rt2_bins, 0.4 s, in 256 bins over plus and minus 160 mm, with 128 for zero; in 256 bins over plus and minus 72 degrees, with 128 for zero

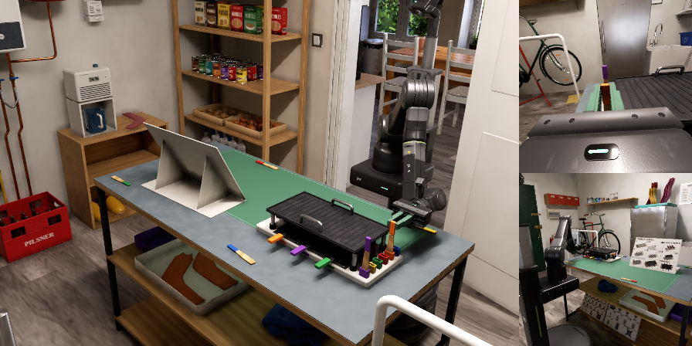R 687 396 149, 100 -1 -2, -1 -100 0, 15. Base. Camera 1877 1018 875, -65 -65 -40, -71 70 1

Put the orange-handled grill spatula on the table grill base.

0 128 128 128 128 127 128 188 128 128 128
